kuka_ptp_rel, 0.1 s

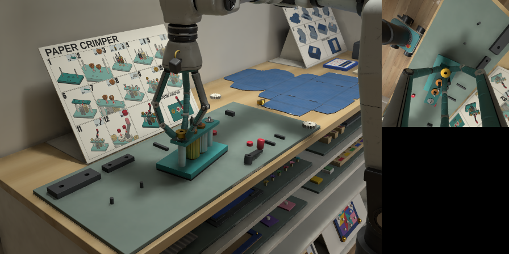R joints 99 14 -88 119 94 -89 100, 435 108 109, 1 2 -100, 100 9 1, 24, tips 0 -18 199, 16 10 199, -17 7 199. Torso joints 306. Base. Camera -152 692 485, 63 -66 -40, -73 -69 -1

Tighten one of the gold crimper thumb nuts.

PTP_REL {A1 -0.47, A2 0.07, A3 0.49, A4 -0.25, A5 0.09, A6 -0.41, A7 -12.31}
GRIP(26.8)
SET_index({index_x 1.5, index_y 0.1, index_z 0.0})
SET_middle({middle_x -0.4, middle_y 1.0, middle_z 0.1})
